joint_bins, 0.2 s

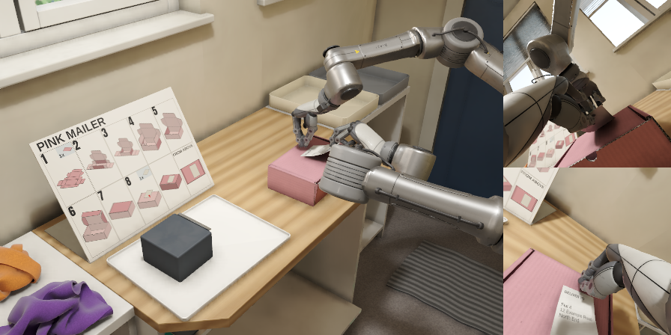R joints 112 37 -103 69 -91 63 -113, 750 -38 901, -2 1 -100, 98 -17 -2, 0, tips 18 47 133, 26 55 136, 6 53 134, -11 47 60. L joints 96 35 -105 122 -2 -102 120, 648 -35 926, 82 -4 -58, -58 4 -82, 0, tips 17 -43 134, 26 -55 135, 7 -54 135, -11 -46 60. Torso joints 508. Base. Camera 169 1100 1591, 48 -71 -52, -83 -56 0

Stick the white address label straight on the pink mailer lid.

128 128 128 128 128 128 128 0 128 128 128 128 128 128 128 128 128 128 128 128 127 126 118 121 113 127 135 0 128 128 128 128 128 128 128 128 128 128 128 128 128 128 128 128
